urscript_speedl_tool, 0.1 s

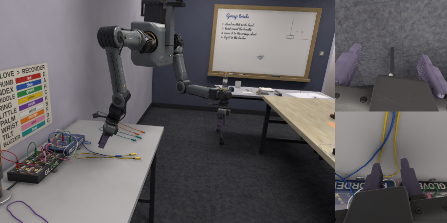R -318 565 1235, -39 91 -10, 26 0 -97, 32. L 382 561 1601, 0 100 0, -41 0 -91, 94. Base. Camera 1436, 1 29 96, 100 -5 0

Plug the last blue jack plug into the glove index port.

speedl(in_tool([0.013, 0.009, -0.010, -0.28, -0.15, -0.65]), a=5) # right
rq_move(169) # right
speedl(in_tool([0.000, 0.000, 0.000, 0.00, 0.00, 0.00]), a=5) # left
rq_move(0) # left
set_base([0.000, 0.000, 0.00])
